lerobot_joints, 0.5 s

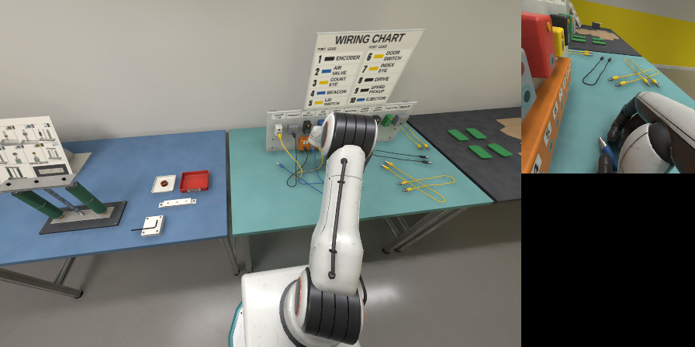R joints 19 47 85 -76 55 134, 701 -375 854, 38 -18 -91, -43 -90 0, 13, tips 25 42 155, 25 91 157, 9 62 105, -14 57 94, -30 55 85. Torso joints 530. Base. Head -8 49. Camera 20 145 1594, 65 -9 -75, -14 -99 0
{"j1.pos": 18.9, "j2.pos": 47.4, "j3.pos": 85.2, "j4.pos": -75.6, "j5.pos": 54.6, "j6.pos": 134.1, "grip.pos": 9, "thumb_x.pos": 24.5, "thumb_y.pos": 42.2, "thumb_z.pos": 155.0, "index_x.pos": 24.7, "index_y.pos": 90.7, "index_z.pos": 156.8, "middle_x.pos": 8.9, "middle_y.pos": 61.7, "middle_z.pos": 104.9, "ring_x.pos": -14.3, "ring_y.pos": 56.9, "ring_z.pos": 94.0, "little_x.pos": -30.2, "little_y.pos": 55.4, "little_z.pos": 84.6, "t1.pos": 530.0, "forward.pos": 0.0, "left.pos": 0.0, "turn_left.pos": 0.0, "pan.pos": -7.8, "tilt.pos": 48.6}

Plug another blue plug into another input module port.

{"j1.pos": 19.7, "j2.pos": 46.2, "j3.pos": 87.5, "j4.pos": -76.0, "j5.pos": 53.3, "j6.pos": 135.1, "grip.pos": 10, "thumb_x.pos": 24.6, "thumb_y.pos": 41.9, "thumb_z.pos": 155.0, "index_x.pos": 24.6, "index_y.pos": 90.9, "index_z.pos": 156.6, "middle_x.pos": 8.7, "middle_y.pos": 62.1, "middle_z.pos": 105.0, "ring_x.pos": -14.2, "ring_y.pos": 57.2, "ring_z.pos": 93.4, "little_x.pos": -30.8, "little_y.pos": 56.1, "little_z.pos": 84.0, "t1.pos": 530.0, "forward.pos": 0.1, "left.pos": -0.1, "turn_left.pos": 0.0, "pan.pos": -7.6, "tilt.pos": 48.6}
